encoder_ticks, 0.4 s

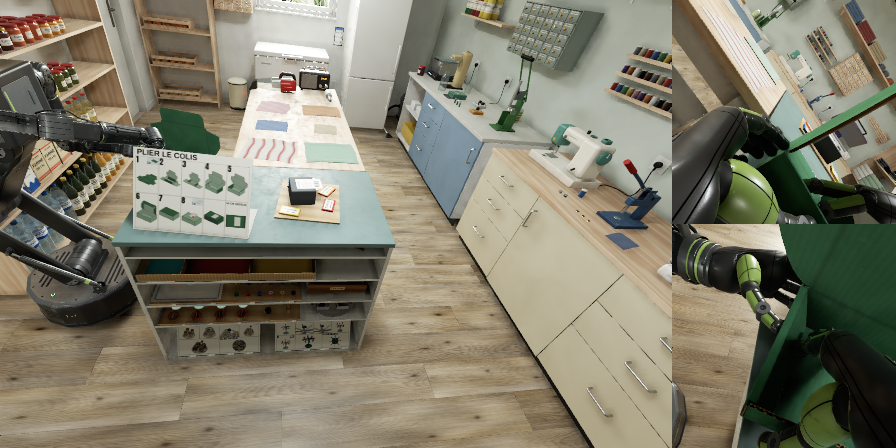R joints 92 17 -116 66 136 -51 -36, 508 -16 898, -34 -4 -94, 31 94 -15, 96, tips 12 11 125, 15 116 119, 4 143 112, -16 136 106, -36 119 90. L joints -3 8 -14 98 -46 2 146, 527 90 916, 59 -80 10, -81 -59 1, 68, tips 16 -3 124, 21 -86 125, 4 -88 125, -12 -93 122, -27 -88 110. Torso joints 443. Base. Camera 1001 -1381 1701, 21 75 -63, 98 -17 12
3095,2239,723,2798,3598,1468,1641,96,12,11,125,15,116,119,4,143,112,-16,136,106,-36,119,90,2015,2134,1887,3165,1530,2068,3709,68,16,-3,124,21,-86,125,4,-88,125,-12,-93,122,-27,-88,110,443,0,0,2048

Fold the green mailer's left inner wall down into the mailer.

3095,2238,719,2821,3591,1474,1650,96,13,14,125,21,113,121,4,143,112,-16,135,107,-36,119,90,2017,2127,1888,3163,1527,2065,3706,55,16,-8,125,21,-86,125,4,-87,125,-12,-93,122,-28,-91,108,443,0,0,2048
